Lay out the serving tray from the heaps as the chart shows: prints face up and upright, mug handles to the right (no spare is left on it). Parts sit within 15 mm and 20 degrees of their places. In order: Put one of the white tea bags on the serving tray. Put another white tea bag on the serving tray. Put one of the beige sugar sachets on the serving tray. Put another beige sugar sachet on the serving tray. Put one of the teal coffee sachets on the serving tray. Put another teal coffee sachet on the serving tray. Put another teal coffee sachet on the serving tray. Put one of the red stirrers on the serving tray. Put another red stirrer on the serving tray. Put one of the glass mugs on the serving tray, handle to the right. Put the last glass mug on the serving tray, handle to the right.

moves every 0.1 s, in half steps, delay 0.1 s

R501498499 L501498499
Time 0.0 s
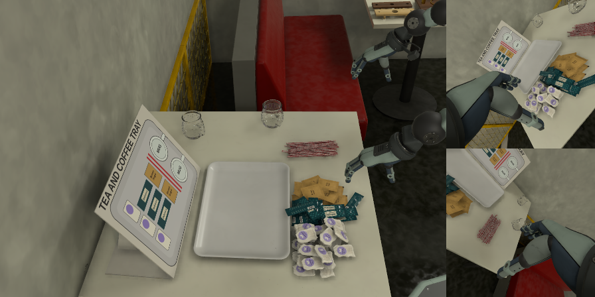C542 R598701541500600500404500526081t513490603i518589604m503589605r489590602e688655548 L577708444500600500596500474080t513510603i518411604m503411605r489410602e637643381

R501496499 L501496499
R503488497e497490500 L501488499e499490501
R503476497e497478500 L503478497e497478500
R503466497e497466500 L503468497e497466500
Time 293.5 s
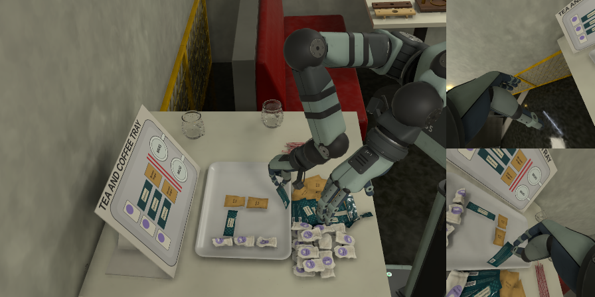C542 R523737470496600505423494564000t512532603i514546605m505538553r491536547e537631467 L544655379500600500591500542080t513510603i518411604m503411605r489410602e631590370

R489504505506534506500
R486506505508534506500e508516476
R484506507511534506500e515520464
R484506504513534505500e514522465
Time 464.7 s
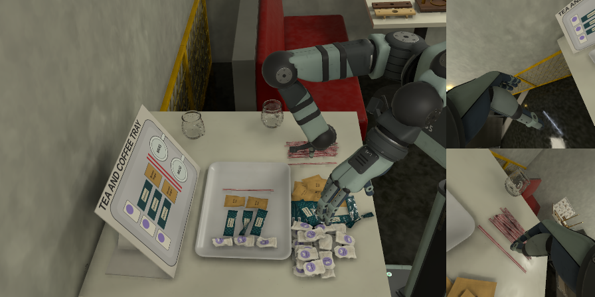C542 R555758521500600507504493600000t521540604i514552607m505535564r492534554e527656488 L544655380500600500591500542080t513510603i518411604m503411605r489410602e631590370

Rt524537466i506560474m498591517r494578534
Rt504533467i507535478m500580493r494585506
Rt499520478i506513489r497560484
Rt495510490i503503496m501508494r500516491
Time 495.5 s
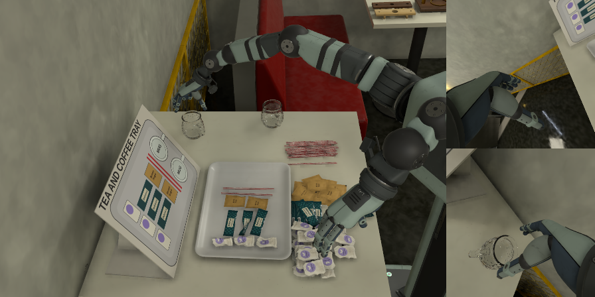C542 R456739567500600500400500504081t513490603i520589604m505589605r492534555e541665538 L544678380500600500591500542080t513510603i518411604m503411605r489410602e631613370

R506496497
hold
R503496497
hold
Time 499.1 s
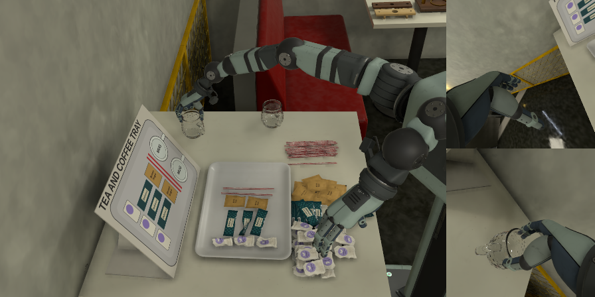C542 R455750567501600500400501504058t513506605i520576605m505577605r492534552e539675538 L544678380500600500591500542080t513510603i518411604m503411605r489410602e631613370

R504448496
R506448497r500500498
R504458499
R503476500
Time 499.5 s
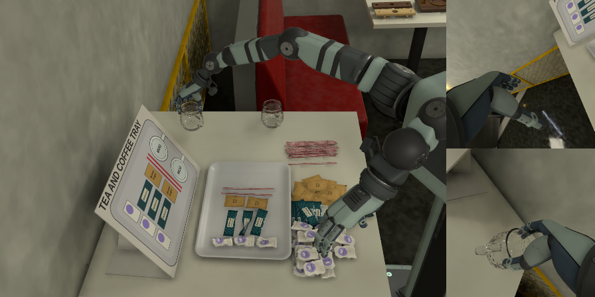C542 R456740567500600500400500504058t513505605i520576605m505577605r492534549e540667539 L544677380500600500591500542080t513510603i518411604m503411605r489410602e632613370

R504490499t502524497r500501498
hold
hold
hold
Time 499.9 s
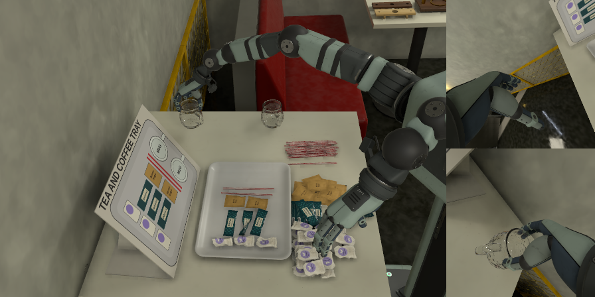C542 R455739567500600500400500504058t513506605i520576605m505577605r492535547e541665538 L544678380500600500591500542080t513510603i518411604m503411605r489410602e631613370

Rr500501500
hold
hold
hold
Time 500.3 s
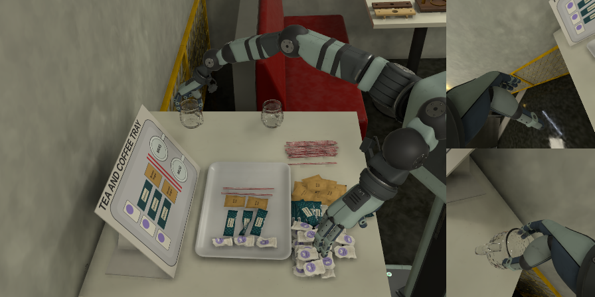C542 R456739567500600500400500504058t513505605i520576605m505577605r492535547e541665538 L544678380500600500591500542080t513510603i518411604m503411605r489410602e632613370

hold
hold
hold
hold
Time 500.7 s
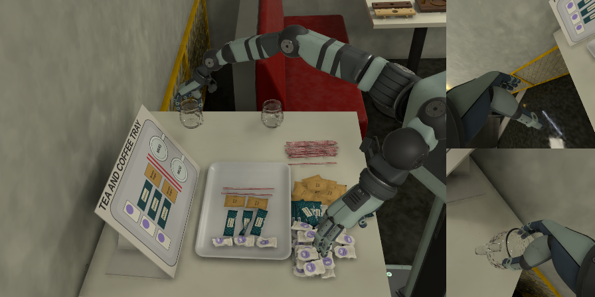C542 R455739567500600500400500504058t513505605i520576605m505577605r492536547e541665538 L544678380500600500591500542080t513510603i518411604m503411605r489410602e632613370

hold
R510496488500488500500
R516496476500476500500
R519494471500468500500
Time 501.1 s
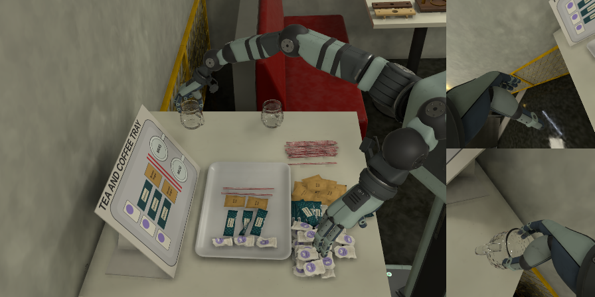C542 R456739566501600500400501498058t513505605i520576605m505577605r492536547e541665539 L544678380500600500591500542080t513510603i518411604m503411605r489410602e632613370

R522494468500464500500
R523496467500464500500
R525496465499464501500
R523496467500462500500
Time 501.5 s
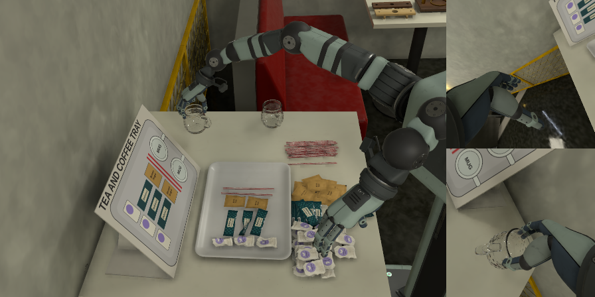C542 R460739559501600500404501472058t513505605i520576605m505577605r492536547e542664540 L544677380500600500591500542080t513510603i518411604m503411605r489410602e632613370

R522496465500462500500
R523496467500464500500
R523496467500464500500
R523496467500462500500
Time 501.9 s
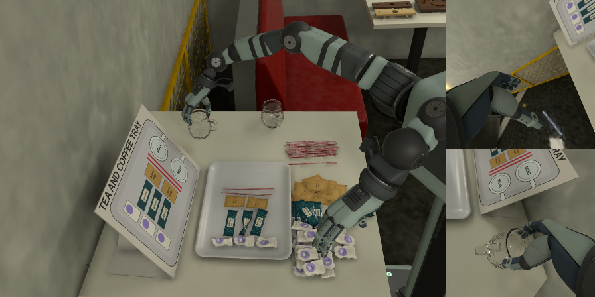C542 R464739552500600501416501446058t513505605i520576605m505577605r492536547e543664541 L544678380500600500591500542080t513510603i518411604m503411605r489410602e631613370

R523496467499462501500
R523496467500464500500
R525496465500464500500
R525496465499464499500
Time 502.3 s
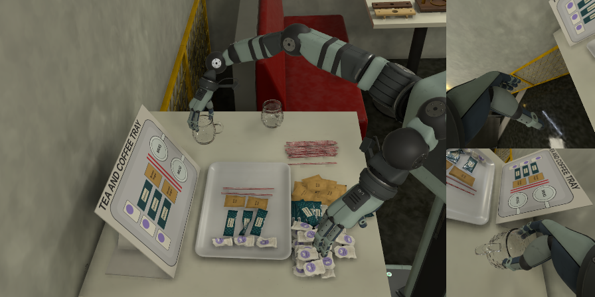C542 R468739545500600501434501425058t513506605i520576605m505577605r492536547e543666541 L544678380500600500591500542080t513510603i518411604m503411605r489410602e631613370

R525496465499462499500
R525496465500462500500
R525496465500464500500
R525496465500464500500
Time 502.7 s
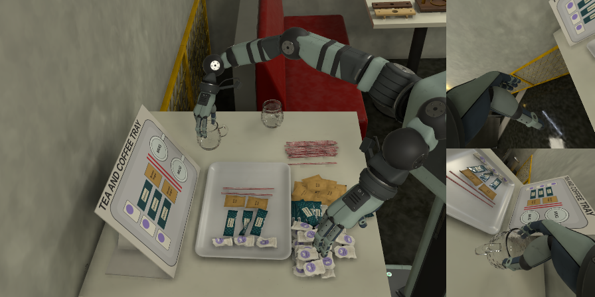C542 R473739537500600500458500409058t513506605i520576605m505577605r492536547e542668541 L544678380500600500591500542080t513510603i518411604m503411605r489410602e631613370

R523496467500462500500
R523496467500462500500
R525496465500464500500
R524496464500464500500
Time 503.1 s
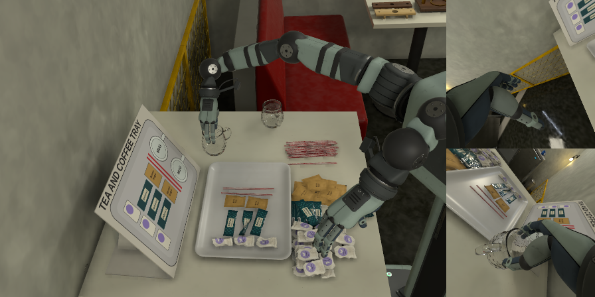C542 R477739530500600501485501401058t513506605i521576605m505577605r492536547e540670539 L544678380500600500591500542080t513510603i518411604m503411605r489410602e632613370

R525496465500464500500
R523496467500464500500
R525494465499462499500
R525496465499462499500
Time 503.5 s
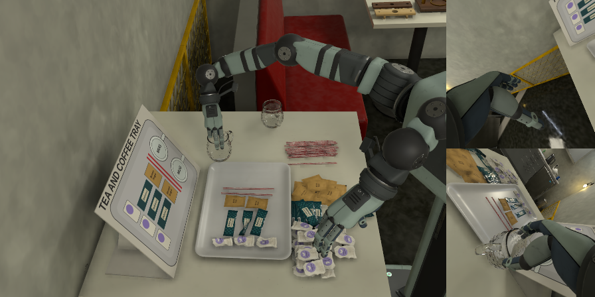C542 R481739523500600501513501401058t513506605i521576605m505577605r492536547e538670536 L544678380500600500591500542080t513510603i518411604m503411605r489410602e632613370

R525496465500464500500
R522496465500464500500
R523496467500464500500
R523498467500464500500
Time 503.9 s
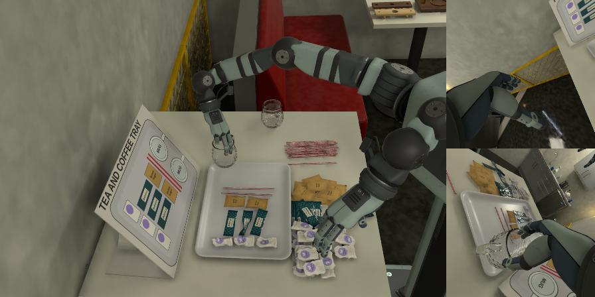C542 R485739516500600500540500409058t513506605i521576605m505577605r492536547e536671532 L544678380500600500591500542080t513510603i518411604m503411605r489410602e632613370

R523498469500462500500
R521502472500464500500
R519506476500466500500
R517518481500478500500
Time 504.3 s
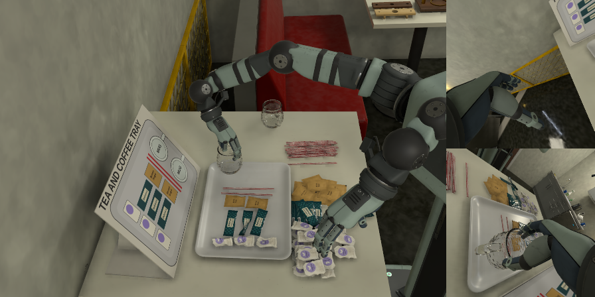C542 R489740509500600500564500423058t513506605i521576605m505577605r492536547e533670527 L544678380500600500591500542080t513510603i518411604m503411605r489410602e632613370

R513530485
R509534492
R506532497
R503524500
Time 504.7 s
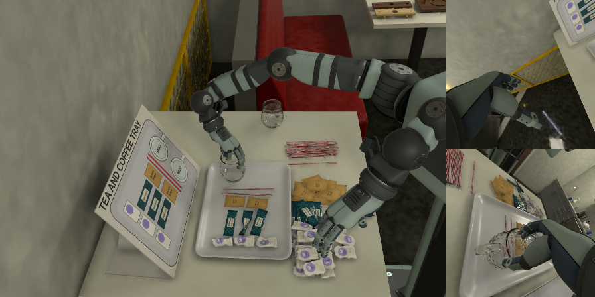C542 R490747507500600500569500428058t513506605i521576605m505577605r492536547e531673523 L544678380500600500591500542080t513510603i518411604m503411605r489410602e632613370

R503516500
R504506499
hold
hold
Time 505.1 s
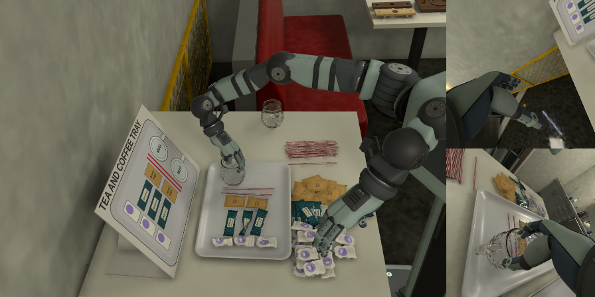C542 R490750507500600500569500427058t513506605i521576605m505577605r492536547e531677523 L544677380500600500591500542080t513510603i518411604m503411605r489410602e632613370

hold
hold
hold
hold
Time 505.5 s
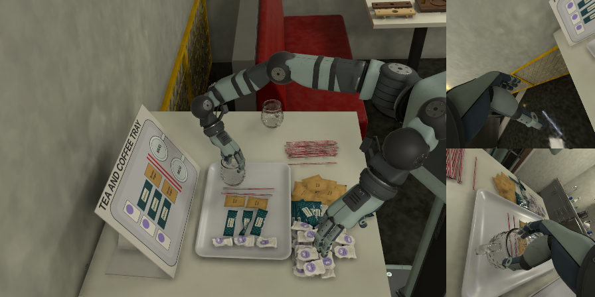C542 R490750507500600500569500427058t513506605i521576605m505577605r492536547e531676523 L544678380500600500591500542080t513510603i518411604m503411605r489410602e631613370

hold
hold
hold
hold
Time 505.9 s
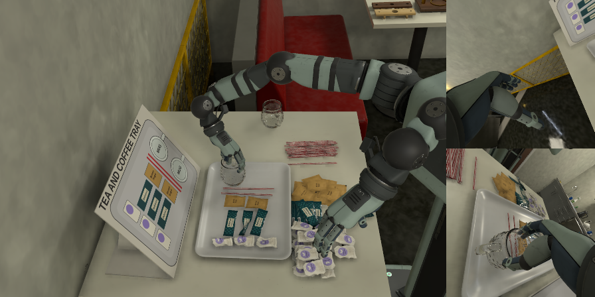C542 R490750507500600500569500427058t513506605i521576605m505577605r492536547e531676523 L544678380500600500591500542080t513510603i518411604m503411605r489410602e631613370

hold
hold
hold
hold
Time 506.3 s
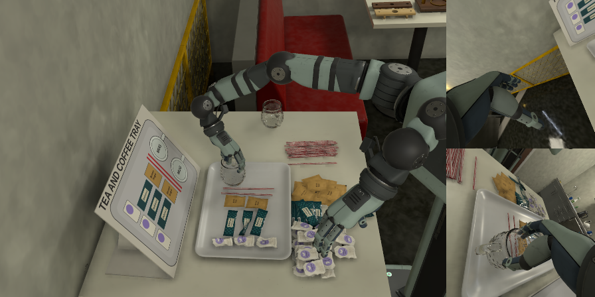C542 R490750507500600500569500427058t513506605i521576605m505577605r492536547e531676523 L544678380500600500591500542080t513510603i518411604m503411605r489410602e631613370

hold
hold
hold
hold
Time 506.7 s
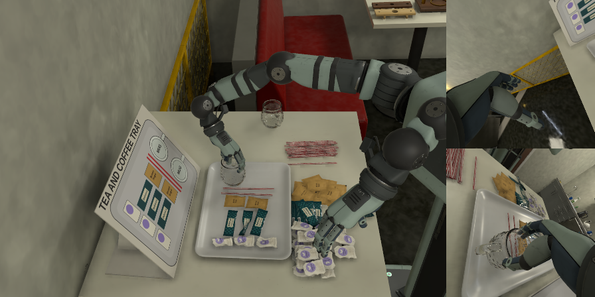C542 R490750507500600500569500427058t513506605i521576605m505577605r492536547e531676523 L544678380500600500591500542080t513510603i518411604m503411605r489410602e631613370

hold
hold
hold
hold
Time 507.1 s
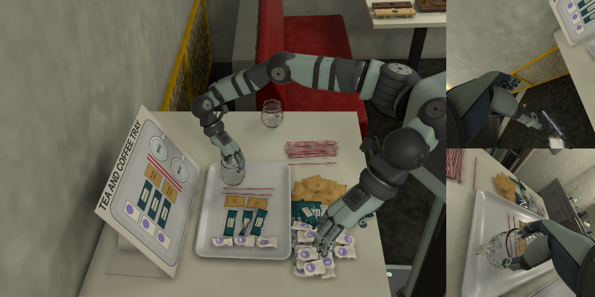C542 R490750507500600500569500427058t513506605i521576605m505577605r492536547e531676523 L544678380500600500591500542080t513510603i518411604m503411605r489410602e631613370

hold
hold
hold
hold
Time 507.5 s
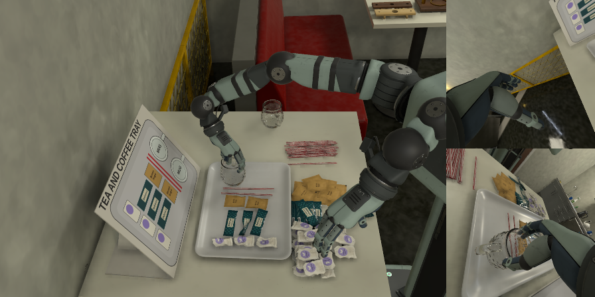C542 R490750507500600500569500427058t513506605i521576605m505577605r492536547e531676523 L544678380500600500591500542080t513510603i518411604m503411605r489410602e631613370

hold
hold
hold
hold
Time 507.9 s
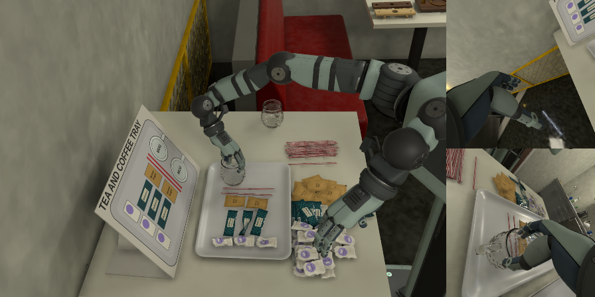C542 R490750507500600500569500427058t513506605i521576605m505577605r492536547e531676523 L544678380500600500591500542080t513510603i518411604m503411605r489410602e631613370

hold
Ri498486500r500501499
hold
hold
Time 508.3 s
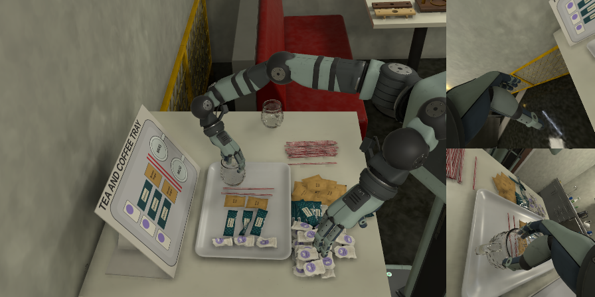C542 R490750507500600500569500427058t513506605i520576605m505577605r492536547e531676523 L544678380500600500591500542080t513510603i518411604m503411605r489410602e631613370

hold
hold
hold
hold
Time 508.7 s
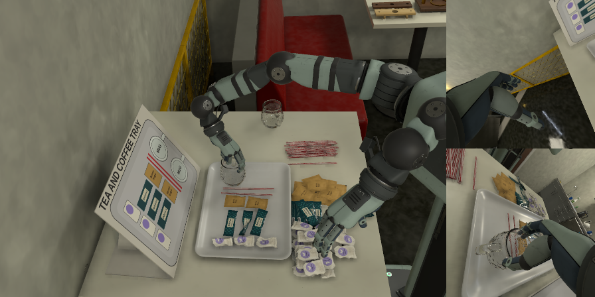C542 R490750507500600500569500427058t513505605i520576605m505577605r492537546e531676523 L544678380500600500591500542080t513510603i518411604m503411605r489410602e631613370

hold
hold
hold
hold
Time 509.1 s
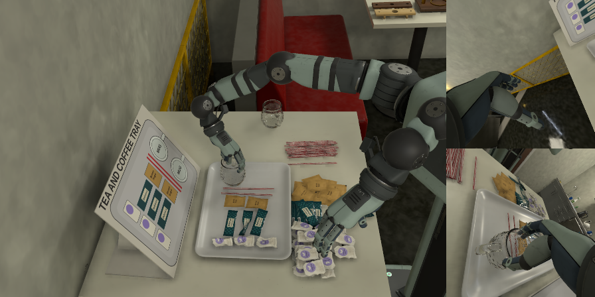C542 R490750507500600500569500427058t513505605i520576605m505577605r492537546e531676523 L544678380500600500591500542080t513510603i518411604m503411605r489410602e631613370

hold
hold
hold
R504498499t501520498i498489500m500490499
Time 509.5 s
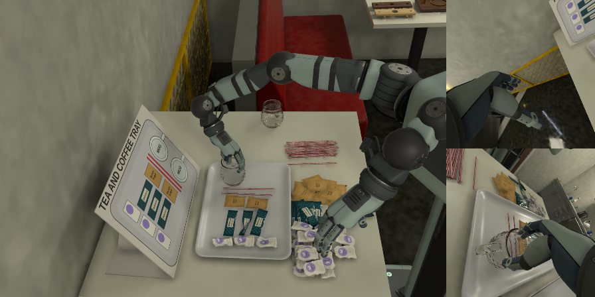C542 R490750507500600500569500427058t513505605i520576605m505577605r492537546e531676523 L544678380500600500591500542080t513510603i518411604m503411605r489410602e631613370

Rt500508500i499495500m500496500
Rt500499500i500501500m500501500
hold
Ri500501500m500501500
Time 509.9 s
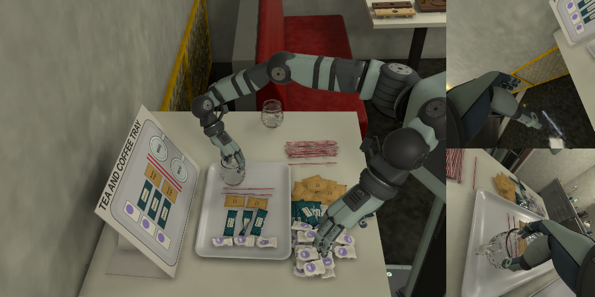C542 R490750507500600500569500427061t513504605i520577605m505578605r492537546e531676523 L544678380500600500591500542080t513510603i518411604m503411605r489410602e631613370

Rt501500500i500501500m500501500
Rt500498500i500502500m500502500
Rt500493500i500506500m500506500r500499502
Rt500489500m500509500r500498505
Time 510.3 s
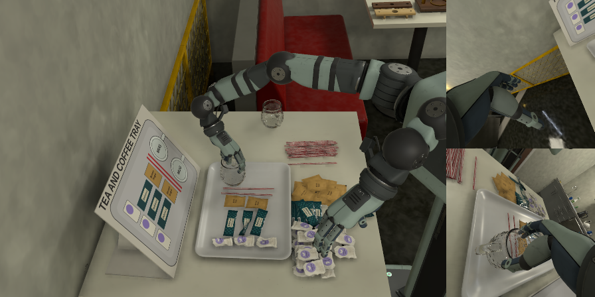C542 R490750507500600500569500427064t513502605i520579605m505580605r492536546e531676523 L544678380500600500591500542080t513510603i518411604m503411605r489410602e631613370

Rt500489499i500509499m500509500r500498506
Rt500492498r500498506
Rt500496499r500499504
Rr500500503
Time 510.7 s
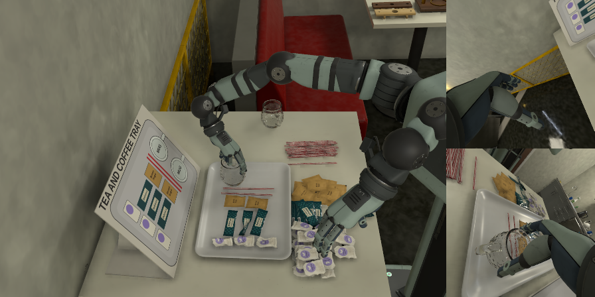C542 R490750507500600500569500427081t513490603i520589604m505589606r492534553e531676523 L544678380500600500591500542080t513510603i518411604m503411605r489410602e631613370

hold
Rr500500501
hold
hold
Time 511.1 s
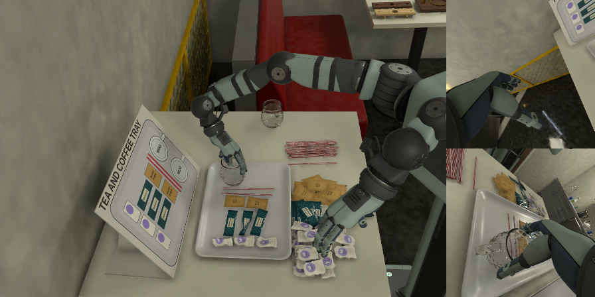C542 R490750507500600500569500427081t513489603i520589604m505589606r492534555e531676523 L544678380500600500591500542080t513510603i518411604m503411605r489410602e631613370

R504482499
R504462499
R504442499
R506428500
